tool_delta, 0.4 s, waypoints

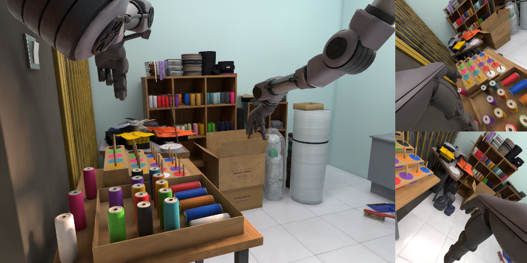R 240 236 1048, 0 100 0, -31 0 95, 96, tips 15 -12 123, 26 105 124, 5 106 125, -16 106 122, -40 102 103. L -209 41 710, 0 100 0, 31 0 -95, 96, tips 15 12 123, 26 -105 124, 5 -106 125, -11 -40 66, -27 -38 59. Base. Camera 420, 0 20 98, 100 2 0

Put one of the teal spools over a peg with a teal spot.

R500500500500500500500 L500500500500500500500t500500500r500500500l500500500 B584442500
